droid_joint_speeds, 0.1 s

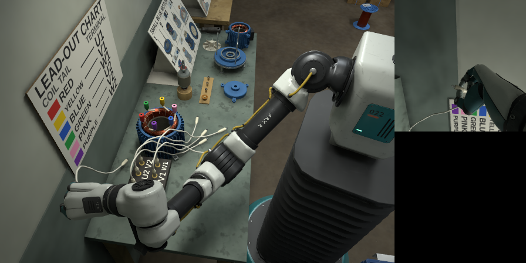R joints 42 25 78 -41 -87 5, 502 -580 264, -36 -68 -64, 76 -61 21, 1, tips 18 34 107, 19 55 109, 7 45 62, -11 43 56, -22 42 51. Torso joints 337. Base. Camera 686 -185 911, -58 -28 -77, -43 90 0

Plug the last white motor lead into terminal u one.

[0.07, -0.01, 0.11, -0.04, 0.10, -0.60, 1.00, 0.000, 0.000, 0.000, 0.000, 0.000, 0.000, 0.000, 0.000, 0.000, 0.000, 0.000, 0.000, 0.000, 0.000, 0.000, 0.000, 0.000, 0.000, 0.00]
